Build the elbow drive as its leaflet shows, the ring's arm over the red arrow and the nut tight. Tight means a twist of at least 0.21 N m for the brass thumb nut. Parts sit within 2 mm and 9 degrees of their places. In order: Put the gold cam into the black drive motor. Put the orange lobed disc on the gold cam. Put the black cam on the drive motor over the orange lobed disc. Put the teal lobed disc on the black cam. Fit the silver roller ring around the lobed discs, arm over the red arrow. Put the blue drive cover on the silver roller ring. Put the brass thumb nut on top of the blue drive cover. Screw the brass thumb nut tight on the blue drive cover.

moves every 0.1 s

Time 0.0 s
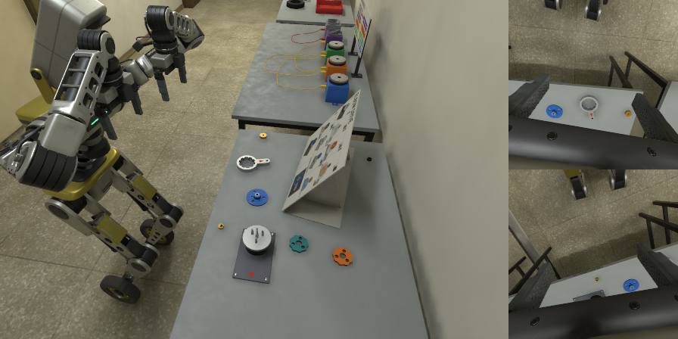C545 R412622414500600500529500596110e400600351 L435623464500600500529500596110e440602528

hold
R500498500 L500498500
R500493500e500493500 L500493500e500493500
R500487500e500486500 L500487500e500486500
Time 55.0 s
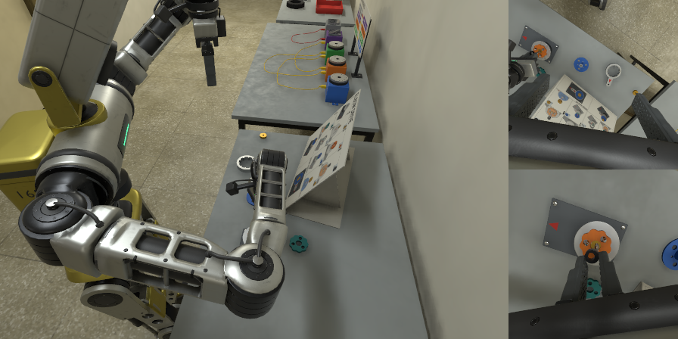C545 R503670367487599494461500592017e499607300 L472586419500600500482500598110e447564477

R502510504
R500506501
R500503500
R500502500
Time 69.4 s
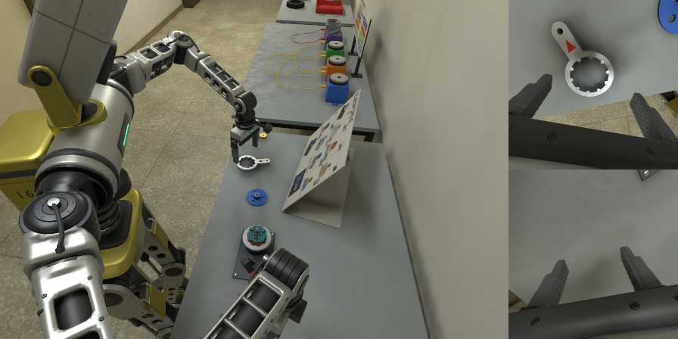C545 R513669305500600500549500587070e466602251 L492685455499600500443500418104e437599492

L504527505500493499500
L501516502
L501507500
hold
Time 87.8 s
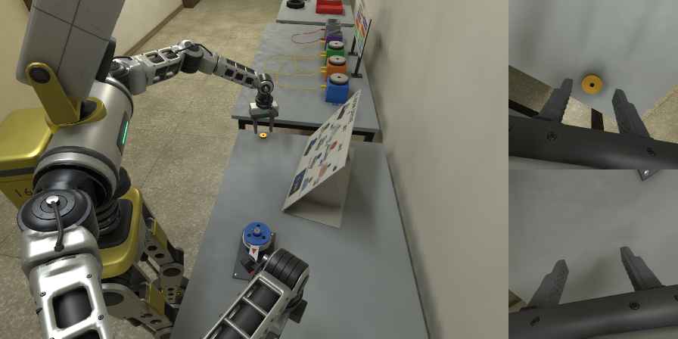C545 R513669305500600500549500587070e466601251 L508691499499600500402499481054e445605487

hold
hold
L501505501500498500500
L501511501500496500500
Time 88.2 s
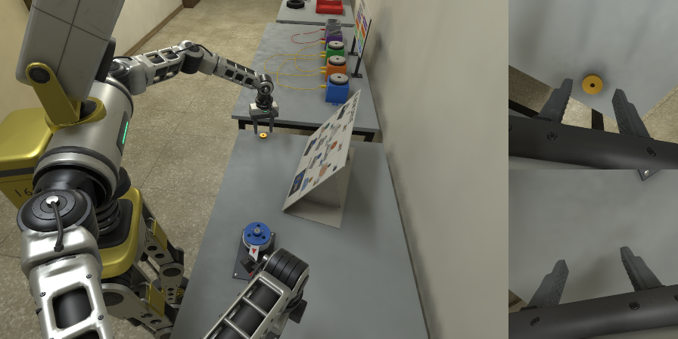C545 R513669305500600500549500587070e466601251 L509692499500600500402500480054e445606487

L500514500
L500513500500498499500
L500510500
L500506500
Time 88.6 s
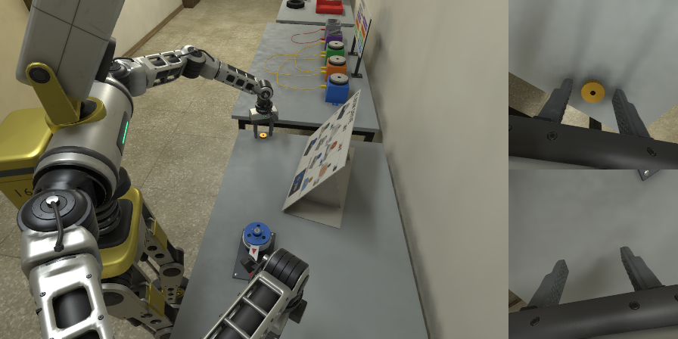C545 R513669305500600500549500587070e466601251 L509698500500600500403500477054e446609485

hold
hold
L500500500500500500460
L500500501500500500460
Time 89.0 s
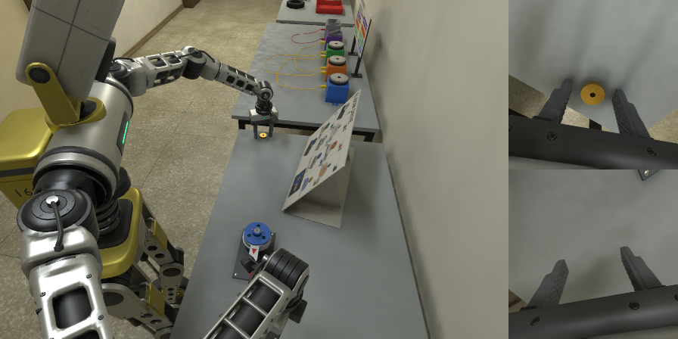C545 R513669305500600500549500587070e466601251 L509698499500600500403500477048e446609485

L500500500500500500460
L500500500500500500490
L500500500500500500490
L500500500500500500490
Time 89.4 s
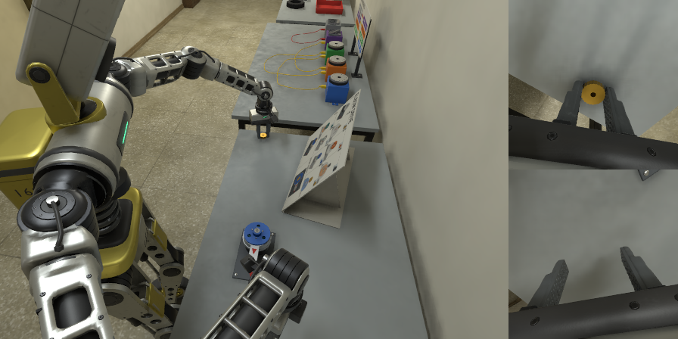C545 R513669305500600500549500587070e466601251 L509698500500600500403500477028e446609485

hold
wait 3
L500490500
L500480497500498500500
L499472483500487500500
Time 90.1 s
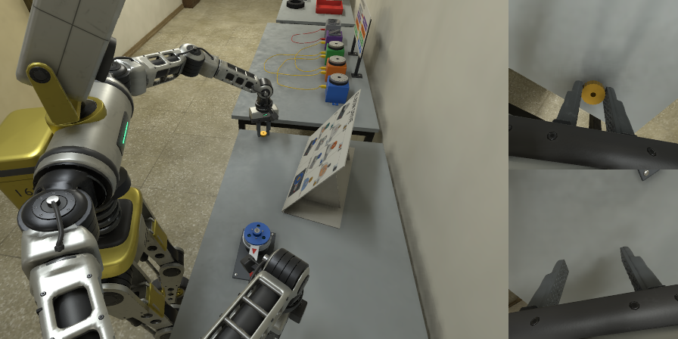C545 R513669305500600500549500587070e466601251 L509694499500600500403500476028e445607486

L498470466500474501500
L497475451500466501500e496480505
L497483442500463500500e501483501
R500500500 L497488437500461500500
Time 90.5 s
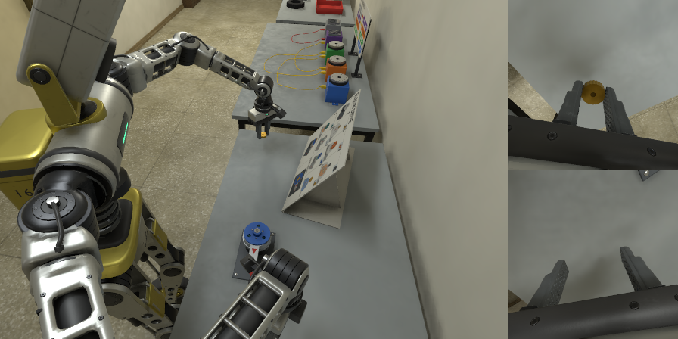C545 R513669305500600500549500587070e466601251 L508684480500600501424501435028e443598489

L497490436499460500500
L497491436499460500500
L498490436500461500500
L497489436500461500500e525494484
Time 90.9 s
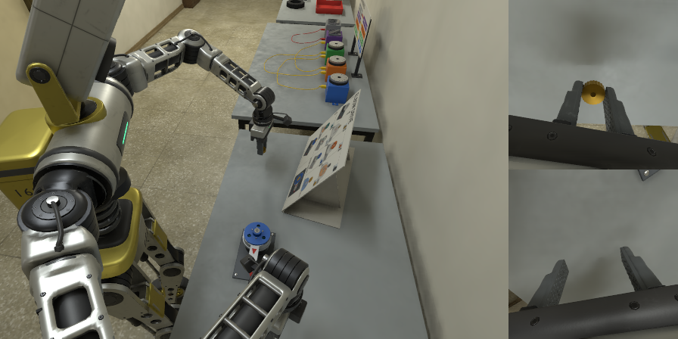C545 R513669305500600500549500587070e466601251 L506679452500600501472501404028e449596485

L497489436499460500500e526494480
L496489436499460500500e528496476
L496490436499461500500e530497471
L495490437500461500500
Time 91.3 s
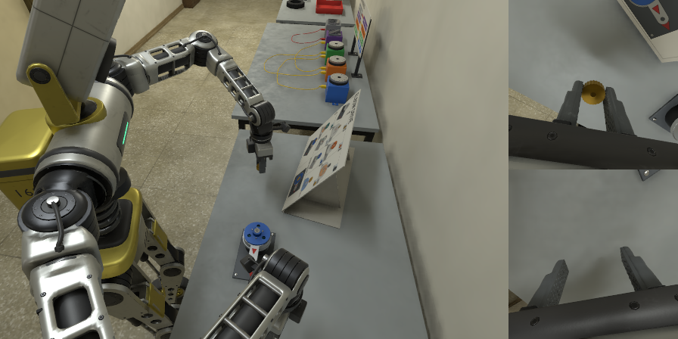C545 R513669305500600500549500587070e466601251 L505675427500600500523500403028e461594475

L495490437500460500500
L496490436499460500500
L497490436499461500500
L497491436500461500500
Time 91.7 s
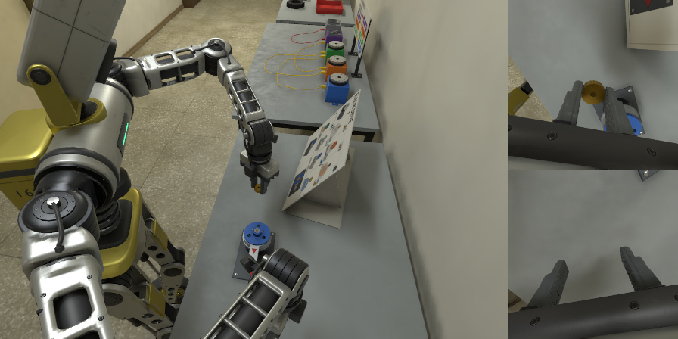C545 R513669305500600500549500587070e466601251 L503670396500600500578500437028e473594458

L497493437500462500500e521499449
L497497444499469500500e516501452
L498501454499478500500e510503461
L499507470499488500500
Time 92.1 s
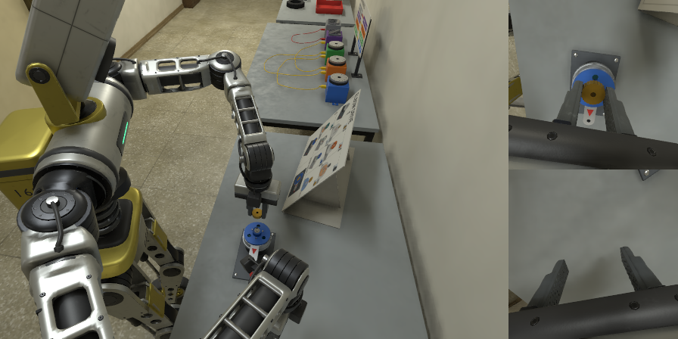C545 R513669305500600500549500587070e466601251 L502669372500600500597500478028e480594438

L500509484
L500508494
L500505498
L500503500
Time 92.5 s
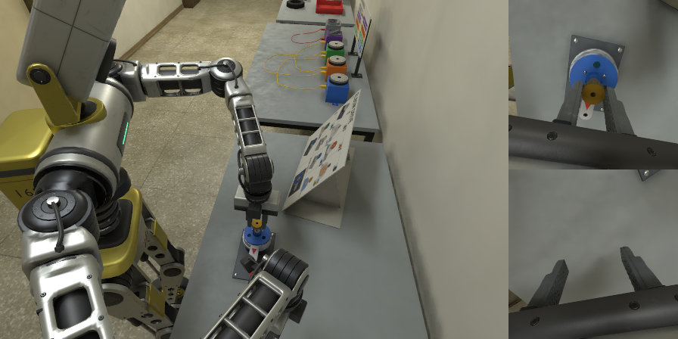C545 R513669305500600500549500587070e466601251 L502672368500600500598500481028e481596434

L500503500
hold
L500501500
hold
hold
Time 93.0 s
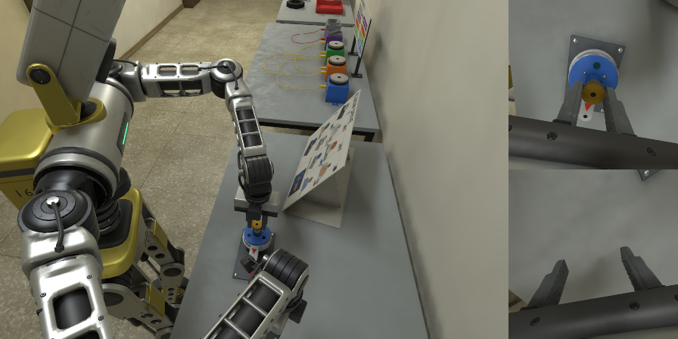C545 R513669305500600500549500587070e466601251 L502673368500600500598500481028e481597433

hold
L501502500500500500509
L501504500
L500504500
L500503500
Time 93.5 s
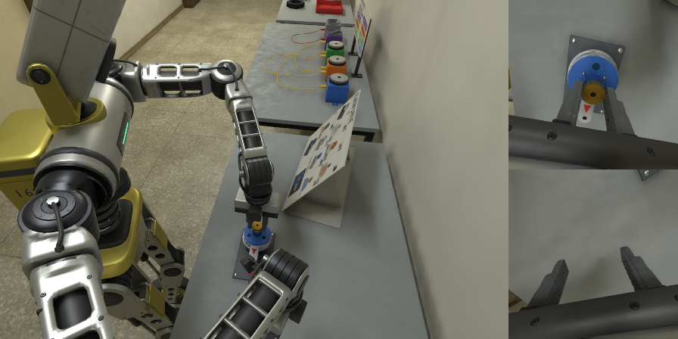C545 R513669305500600500549500587070e466601251 L502674368500600500598500481029e481598433

L500503500501500500509
L500504500
L500505500500500500500
L500505500
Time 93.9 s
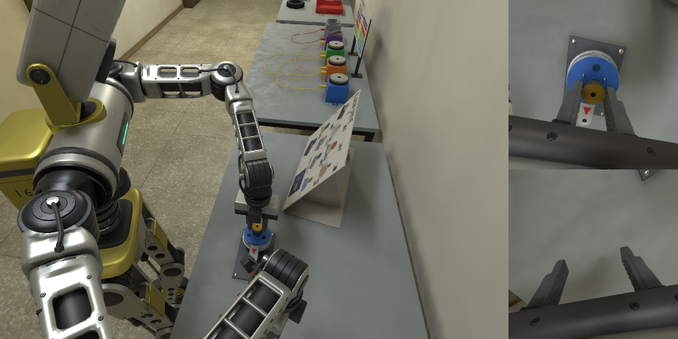C545 R513669305500600500549500587070e466601251 L502676367500600500598500481029e481599433

hold
hold
hold
L501501500500524500490
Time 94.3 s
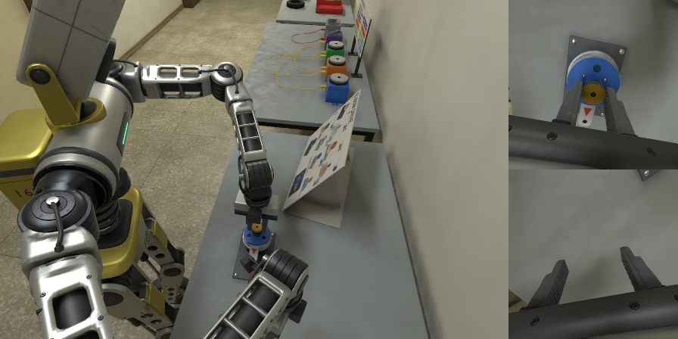C545 R513669305500600500549500587070e466601251 L502677367500600500597500477029e481599433

L501501500500548500500
L501501500500557500500
L501501500500557500500
L501501500500558500500
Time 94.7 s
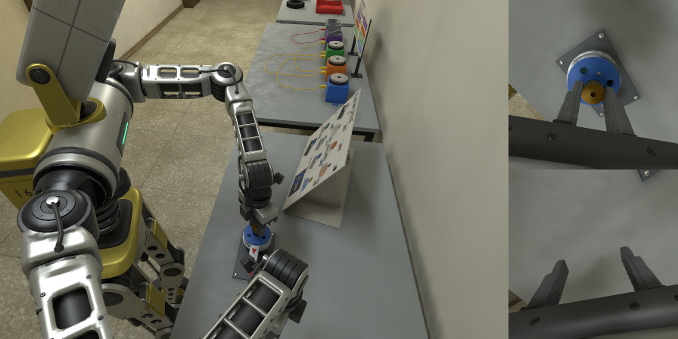C545 R513669305500600500549500587070e466601251 L502677368500600500548500412028e481599433

L501501500500558500500
L501501499500558500500
L501502499500558500500
L501502499500558500500
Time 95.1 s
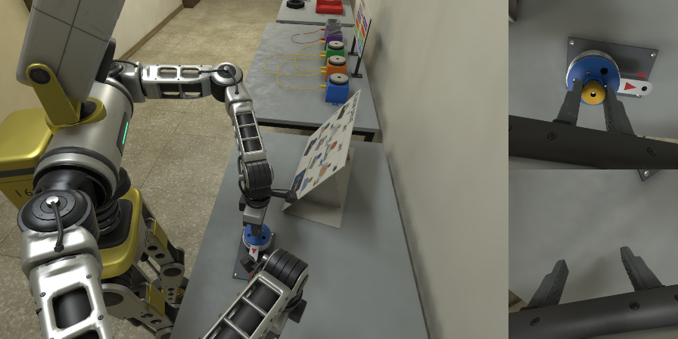C545 R513669305500600500549500587070e466601251 L502677368500600501465500406028e481599432

L500502499500558500500
L500502499500558500500
L500502499500558500500
L500502499500558500500
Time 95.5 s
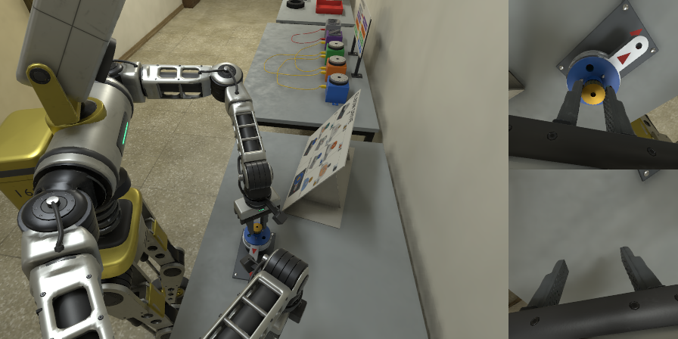C545 R513669305500600500549500587070e466601251 L502677367500600501406500465028e481599432

L500502499500558500500
L500502499500558500500
L500502499500558500500e500497499
L500502499500558500500
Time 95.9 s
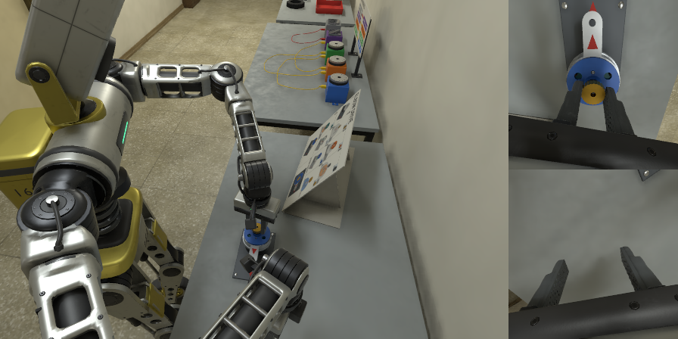C545 R513669305500600500549500587070e466601251 L502677367501600500413500549028e481599433

L500502499500558500500
L500502499500558501500
L500502500500558501500
L500502500500558500500
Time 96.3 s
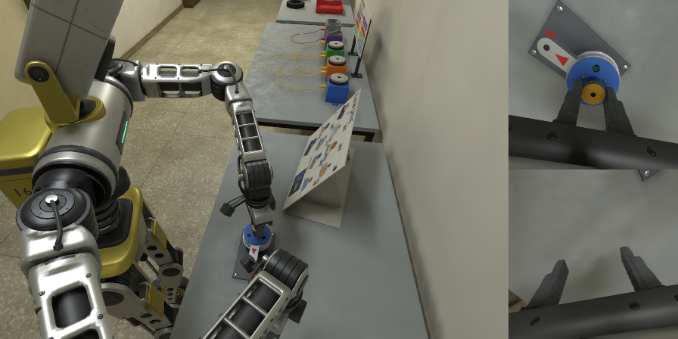C545 R513669305500600500549500587070e466600251 L502677367500600500480500598028e481599433

L500502500500558500500
L500502500500558500500
L500502500500557500500
L500502500500557500500
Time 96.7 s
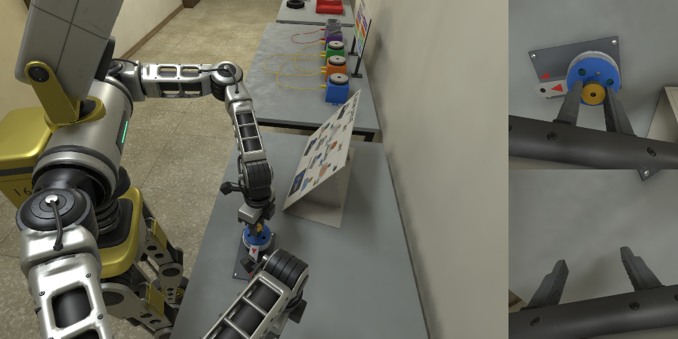C545 R513669305500600500549500587070e466600251 L502677367500600500561500579028e481599433

L500502500500554500500
L500502500500534500500
L500502500500513500500
hold
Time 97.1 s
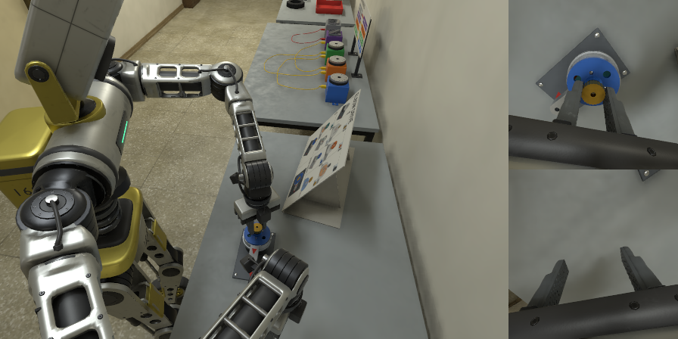C545 R513669305500600500549500587070e466600251 L502677367500600500588500547028e481599433

hold
L500502500500499500515
L500502500500499500510
L500501500500496500500
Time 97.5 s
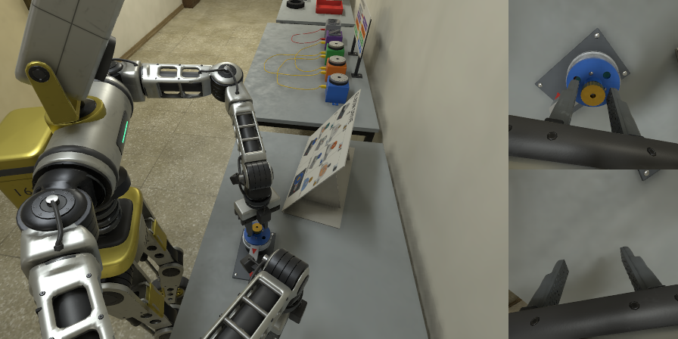C545 R513669305500600500549500587070e466600251 L502677368500600500588500548038e481599433

L500500500500475500500
L500499499500453500500
L500499499500443500500
L500500500500441500500e501498497
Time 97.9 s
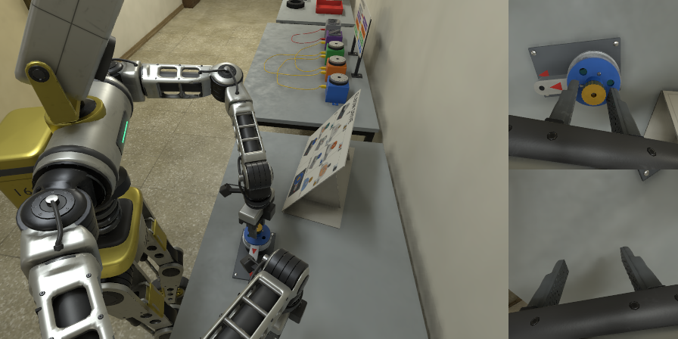C545 R513669305500600500549500587070e466600251 L502677367500600500548500588038e481599433

L500500500500441500500
L500500500500441500500
L500500500500441500500
L500500500500441500500
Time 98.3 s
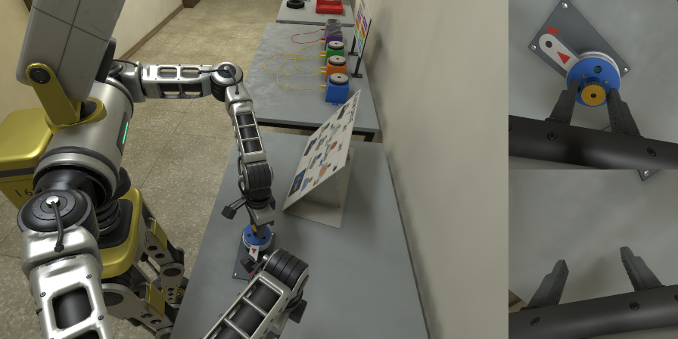C545 R513669305500600500549500587070e466601251 L502677367500600500462500593038e481599432

L500500500500441500500
L501500500500441500500
L501500500500441499500
L500500500500441499500
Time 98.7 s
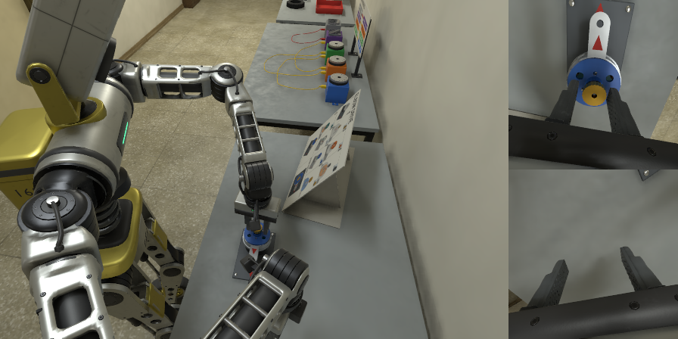C545 R513669305500600500549500587070e466601251 L502677367501600500402500519038e481599432

L499500500500441500500e500498500
L500500500500440500500
L500500500500440500500
L500500500500441500500
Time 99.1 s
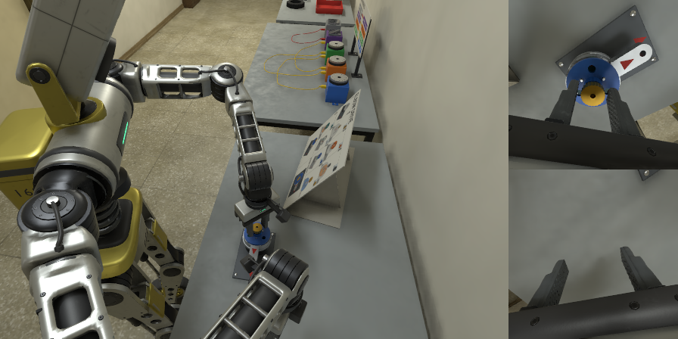C545 R513669305500600500549500587070e466601251 L502677367500600500417500444038e481599432

L500500500500441500500
L500500500500441500500
L500500500500441500500
L500500500500441500500e500497500
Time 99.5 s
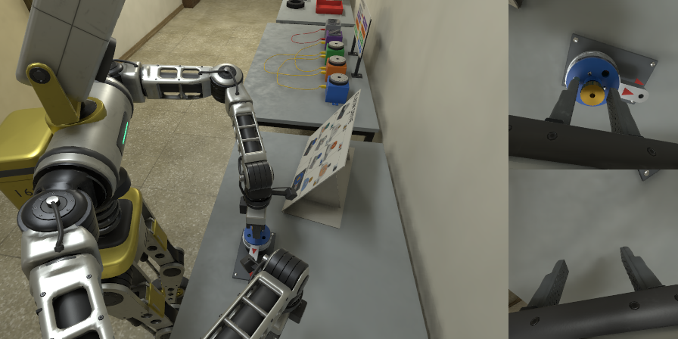C545 R513669305500600500549500587070e466601251 L502677367500600500502500400038e481600432

L500500500500441500500
L500500500500441500500
L500501500500441500500
L500501501500441500500
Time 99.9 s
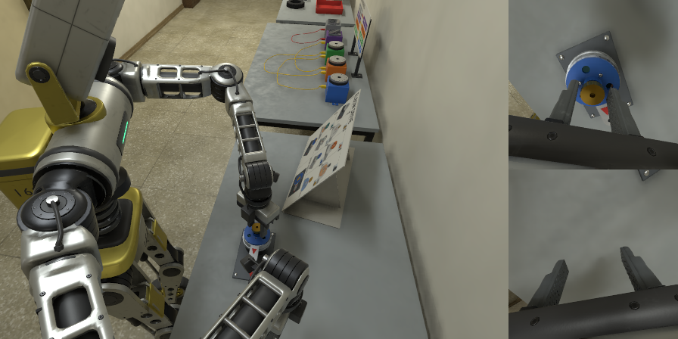C545 R513669305500600500549500587070e466601251 L502677367500600500578500438038e481600433

L500500500500441500500
L500500500500444500462
L500500500501465500500
hold
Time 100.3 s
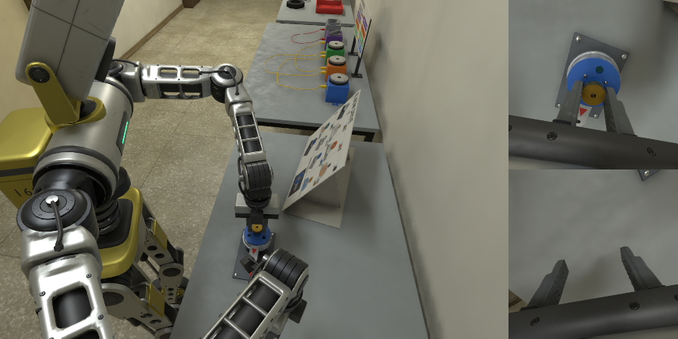C545 R513669305500600500549500587070e466601251 L502677367500600500600500497028e481600433

L501500500500498500500
L501500500500504500500
L501500500500525500500
L501500500500547500500
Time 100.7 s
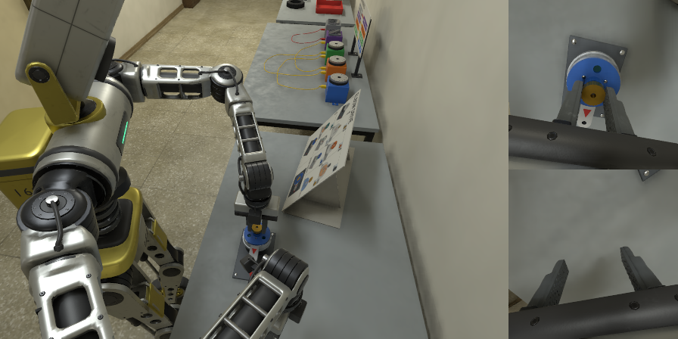C545 R513669305500600500549500587070e466601251 L502677367500600500598500482028e481600433

L501500500500557500500
L501500500500559500500
L501500500500560500500
L501500500500560500500
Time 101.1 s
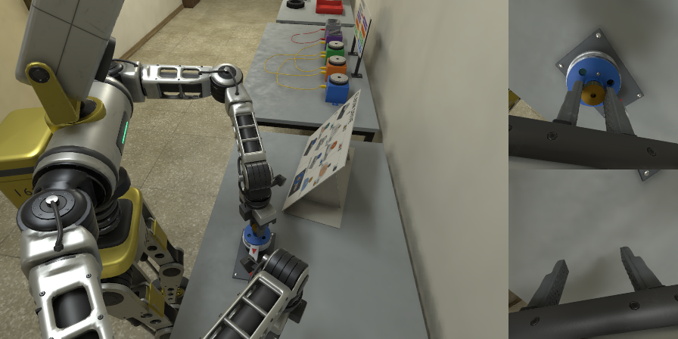C545 R513669305500600500549500587070e466601251 L502677368500600500541500409028e481600433

L501500500500560500500
L501500500500560500500
L501500500500560500500
L501500500500560500500
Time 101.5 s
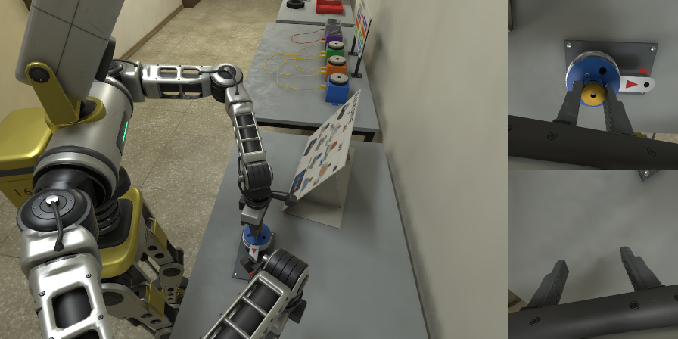C545 R513669305500600500549500587070e466601251 L502677368500600500455500411028e481600433

L501500500500560500500
L501500500501560500500
L501500500501560500500
L501500500500560500500
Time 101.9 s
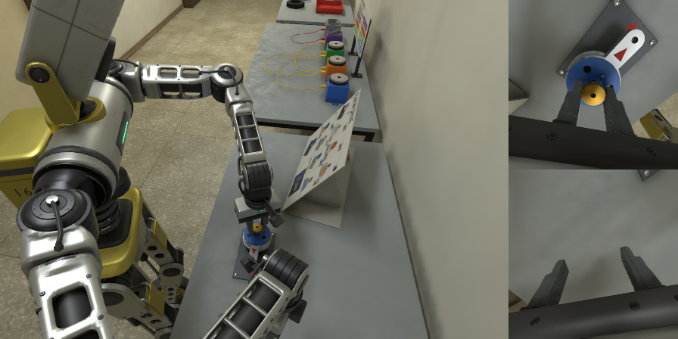C545 R513669305500600500549500587070e466601251 L502677368500600500402500478028e481600432

L501500500500560500500e500496500
L501500500500559500500
L501500500500559500500
L501500500500559500500
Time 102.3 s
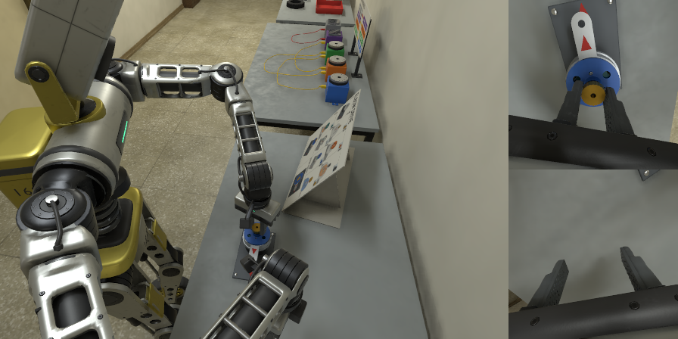C545 R513669305500600500549500587070e466600251 L502678367500600500422500562028e481599432

L501500500500559500500
L501500500500560500500
L501500500500560500500
L501500500500559500500
